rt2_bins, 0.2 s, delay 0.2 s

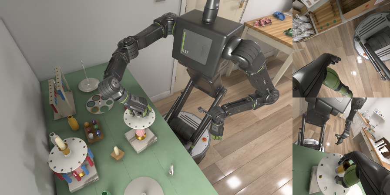R 505 12 987, -1 -1 -100, -77 64 0, 37, tips 15 21 124, 24 73 126, 6 72 125, -10 40 66, -22 39 60. L 85 269 698, -78 7 -62, -62 -19 76, 96, tips 15 12 123, 21 -106 124, 4 -106 125, -13 -107 122, -28 -104 102. Base. Camera 830 400 1630, -48 -49 -73, -71 70 -1

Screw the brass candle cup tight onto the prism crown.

0 128 128 128 128 128 128 201 127 131 129 128 121 129 128 122 129 128 128 128 128 128 128 128 128 128 128 128 128 0 128 128 128 128 128 128 128 128 128 128 128 128 128 128 128 128 128 128
